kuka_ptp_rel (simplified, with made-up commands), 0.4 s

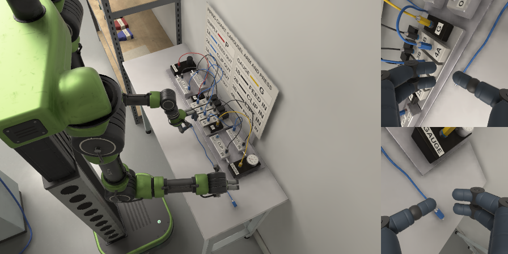R joints 20 -10 97 17 -89 1, 480 -300 885, 67 -1 -75, 66 -46 60, 22, tips 0 -20 129, 12 19 130, -12 19 130. L joints -21 -11 97 12 -75 32, 478 77 881, 71 -4 -70, -67 -34 -66, 21, tips 0 20 129, 12 -19 130, -12 -19 130. Torso joints 780. Base. Camera 115 -655 2105, 23 49 -84, 91 -42 0

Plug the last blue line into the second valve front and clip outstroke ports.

R: PTP_REL {A1 -1.30, A2 6.11, A3 -4.54, A4 -14.01, A5 -8.53, A6 -5.11}
R: GRIP(21.4)
L: PTP_REL {A1 -1.65, A2 3.87, A3 -2.28, A4 -8.14, A5 -11.31, A6 0.20}
L: GRIP(21.3)
